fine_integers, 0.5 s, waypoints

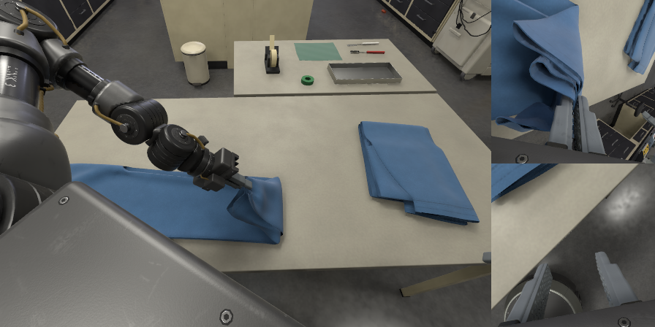R 485 -363 140, 26 0 -97, 0 -100 0, 50. L 384 191 142, 37 -62 -69, 35 -60 72, 4. Base. Head 30 52. Camera 116 36 627, 53 31 -79, 50 -87 0
48452,-36339,13960,31105,2,4059,4977,38351,19119,14165,22666,6200,2625,448,0,0,0,5231,9061

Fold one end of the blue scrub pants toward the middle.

48409,-36259,14058,31092,1,4072,4977,34859,26187,12961,22032,6100,2810,412,5,0,3,5227,9063
